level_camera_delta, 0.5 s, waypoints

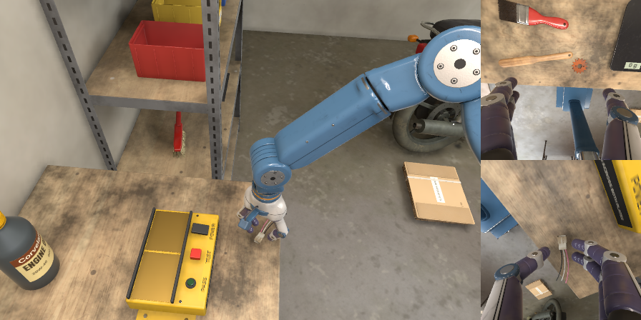R 65 719 419, 1 100 0, -83 1 56, 32, tips 0 -25 146, 12 24 147, -12 24 147. L -45 540 -229, 0 100 0, 9 0 100, 126, tips 0 75 145, 12 -74 147, -12 -74 147. Camera 761, 2 75 66, 100 -2 0

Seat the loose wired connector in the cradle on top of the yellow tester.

R499528500500498499501t500500500i500500500m500500500 L500500500500500500500
